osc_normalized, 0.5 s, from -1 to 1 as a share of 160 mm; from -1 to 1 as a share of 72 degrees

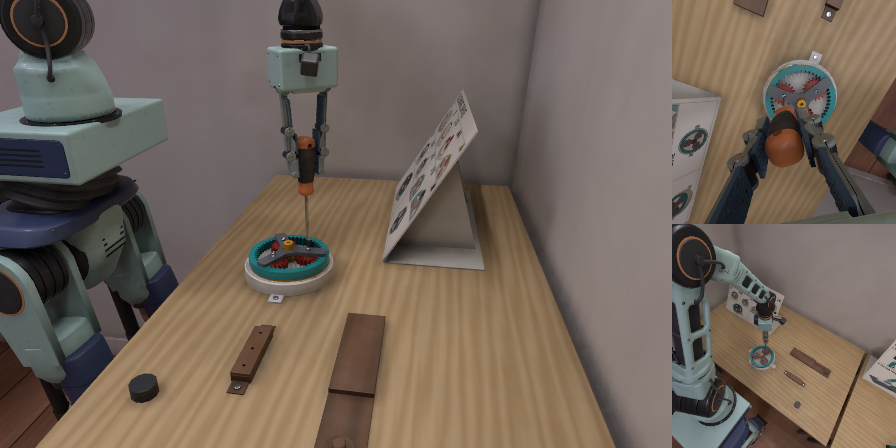R 402 60 221, 0 0 -100, -80 -60 0, 31. Base. Camera 600 -701 466, -17 89 -42, 98 19 -1

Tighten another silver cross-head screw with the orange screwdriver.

[-0.002, 0.011, -0.002, 0.007, -0.006, 0.545, 0.71, 0.000, 0.000, 0.000]
